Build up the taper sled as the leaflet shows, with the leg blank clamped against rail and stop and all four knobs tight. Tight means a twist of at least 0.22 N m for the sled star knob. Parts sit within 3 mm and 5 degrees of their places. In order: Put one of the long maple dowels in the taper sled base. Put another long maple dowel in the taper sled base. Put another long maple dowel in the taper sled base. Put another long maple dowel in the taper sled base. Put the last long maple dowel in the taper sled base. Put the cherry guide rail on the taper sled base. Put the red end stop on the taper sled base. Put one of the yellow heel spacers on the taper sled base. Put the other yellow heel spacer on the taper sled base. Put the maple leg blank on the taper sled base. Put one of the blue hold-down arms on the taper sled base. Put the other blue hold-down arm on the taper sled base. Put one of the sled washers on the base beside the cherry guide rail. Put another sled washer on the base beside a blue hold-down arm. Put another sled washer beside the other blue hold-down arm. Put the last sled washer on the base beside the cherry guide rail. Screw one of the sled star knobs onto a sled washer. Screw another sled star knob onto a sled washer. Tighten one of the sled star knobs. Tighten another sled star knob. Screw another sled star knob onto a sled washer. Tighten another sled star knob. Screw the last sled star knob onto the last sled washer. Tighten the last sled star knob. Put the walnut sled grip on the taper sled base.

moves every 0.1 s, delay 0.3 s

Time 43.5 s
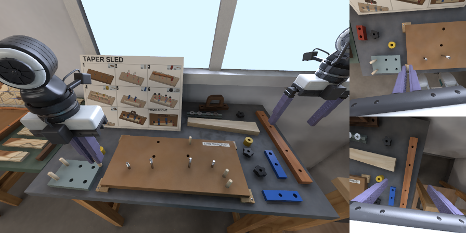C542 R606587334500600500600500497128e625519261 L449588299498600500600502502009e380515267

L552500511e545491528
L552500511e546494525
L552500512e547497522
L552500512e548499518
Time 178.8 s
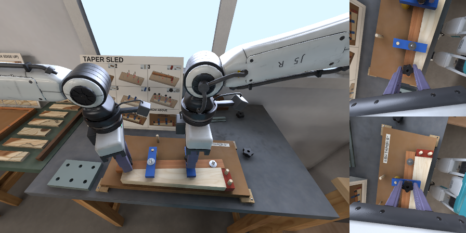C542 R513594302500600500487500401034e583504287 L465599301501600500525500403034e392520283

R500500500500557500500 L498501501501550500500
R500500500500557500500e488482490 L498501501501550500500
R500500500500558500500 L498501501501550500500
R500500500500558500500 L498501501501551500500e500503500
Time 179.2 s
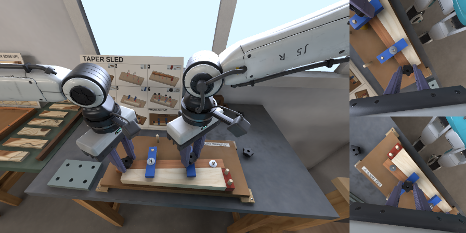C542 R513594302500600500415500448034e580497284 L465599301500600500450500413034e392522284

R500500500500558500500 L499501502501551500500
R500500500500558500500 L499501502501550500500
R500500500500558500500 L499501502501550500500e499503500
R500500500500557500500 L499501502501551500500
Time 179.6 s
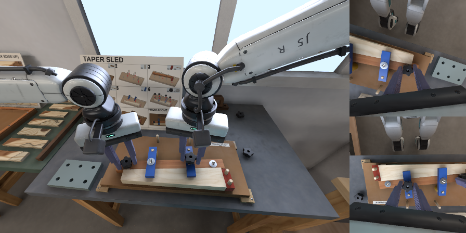C542 R513594302500600500405500533034e574489280 L465599301500600500404500473034e392524284

R500500500500557500500 L499501502501551500500
R500500500500558499500 L500501502500550500500
R500500500500554499500 L500501501500547500500e499502500
R500500500500533500500 L500501501500529499500
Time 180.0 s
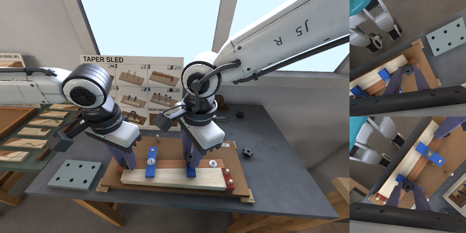C542 R513594302500600500466500594034e567482274 L464599301500600500412500548034e391526284

L500501501500510500500
R500500500500501499500
hold
hold
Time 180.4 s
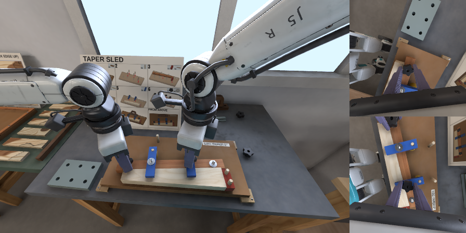C542 R513594302500600500537500593034e558477268 L464599301500600500458500591034e391527284

R500500500500500500514 L500501501500499500514
R500500500500500500509 L500501501500499500509
hold
hold
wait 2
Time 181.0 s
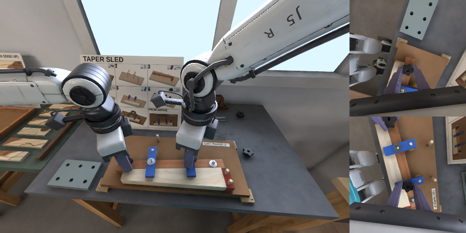C542 R513594302500600500538500592034e558477267 L464599301500600500459500591034e391527284

R500500501500496500500 L500499500500496500500
R500500500500477500500 L500499500500477500500
R500500500500456500500 L500500500501456500500
R500500500500447500500 L501500500501447500500e500494499
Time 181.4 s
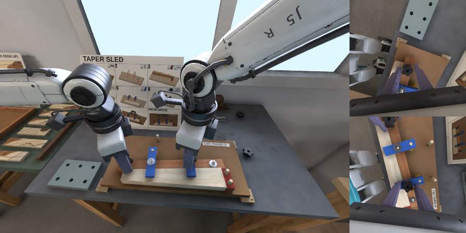C542 R513594302500600500538500592043e558477267 L464599301500600500459500591043e391527284

R500500501500446500500 L501500500500445500500
R500500500500446500500 L500500500500445500500
R500501500500445500500 L500500500500446499500e500495498
R500501500500445500500 L500500500500446499500
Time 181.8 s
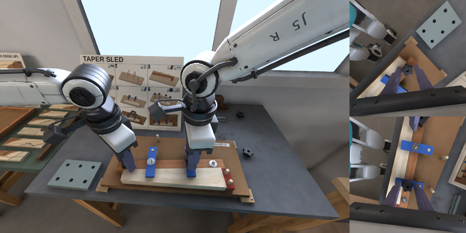C542 R513594302500600500483500599043e564481272 L464599301500600501417500556043e391526284

R500500500500446500500e514514511 L499500500500445500500
R500500500500446500500 L500500500500445500500
R500500500500446500500 L500500500500445500500e502494500
R500500500500446500500 L500500500499445500500
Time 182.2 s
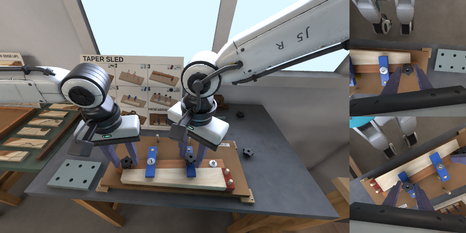C542 R513594302500600500415501553043e573488279 L464599301500600500403500476043e391524284

R500500500500445500500 L500500500499446500500
R500500500500445500500 L500500500500446500500e502494499
R500500500500446500500e509514506 L500500500500445500500
R500500500500446500500 L500500500500445500500
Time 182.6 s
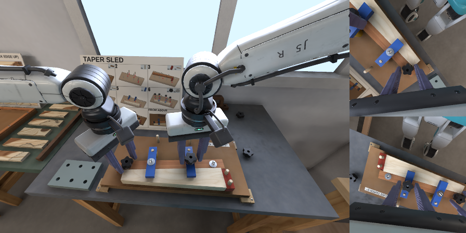C542 R513594302501600500404501473043e578495283 L464599301500600500454500411043e392522283

R500500500499445500500 L500500500500446500500
R500501500499445500500e506513506 L500500500500446500500e502493499
R500501500500446500500 L500500500499445500500
R500500499500446500500 L500500500500445500500
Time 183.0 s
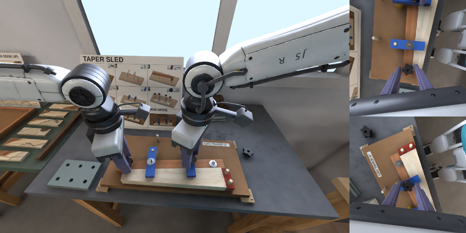C542 R513594302500600501456501410043e582502287 L464599301500600500535500406043e392520283

R500500500500446500500 L500500500500445500500e502494499
R500500500500445500500 L500500500500446500500
R500500500500445500500e502510503 L500500500500446499500e502492498
R500500500500446500500 L500500500500445499500
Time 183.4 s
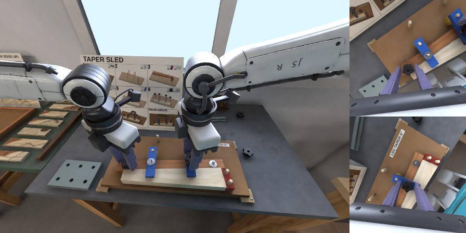C542 R513594302500600500537500407043e585508289 L464599301500600500593500463043e393518283

R500500500500449500487 L500500500500449500487
R500501500500468500500 L500500500500469500500
L500500500500489500500
hold
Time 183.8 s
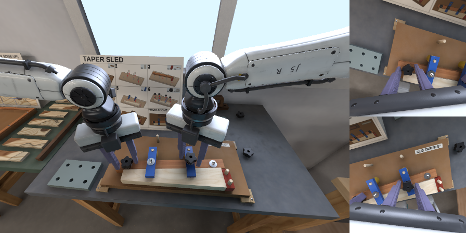C542 R513594302500600500594500465043e586513291 L464599301500600500590500544043e394514282

L500500500500500500493
R500500500500500500493
hold
hold
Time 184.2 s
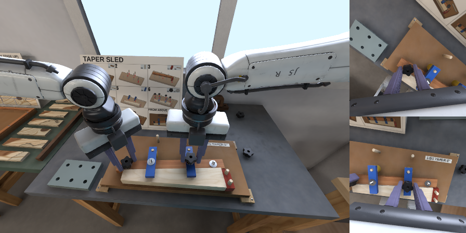C542 R513594302500600500600500493034e587515291 L464599301500600500574500568035e394513282

R500500500500523500500e497492498 L500500500500524500500e499500499
R500500500500547500500 L500500500500547500500
R500500500500554500500 L500500500500554500500
R500500500500554500500 L500500499500554500500e498506501
R500500500500555500500e495487496 L499500499500555500500
R500500500500555500500 L499500499500555500500
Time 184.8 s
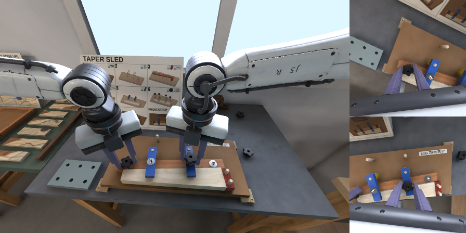C542 R513594302500600500591500459034e586512291 L464599301500600500592500538034e394514282

R500500500500555500500 L499500499500555500500
R500500500500555500500e495486494 L499500500500555501500e499505501
R499500500500555500500 L499500500500555501500
R499500500500554500500 L498500500500554501500e499504501
